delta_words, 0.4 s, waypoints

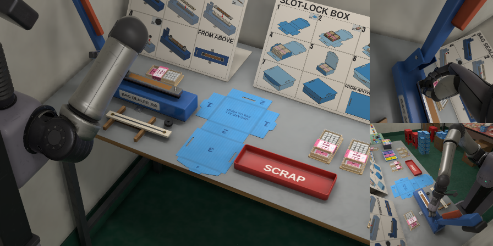R -222 1142 1536, 0 100 -1, -1 1 100, 16, tips 13 24 104, 19 52 105, 5 55 105, -8 35 48. Camera 1239, -2 67 75, 100 3 0

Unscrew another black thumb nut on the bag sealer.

R right 1 up 2 away 1 ccw 43 close 15t503534483i498487495m499483492r500501499
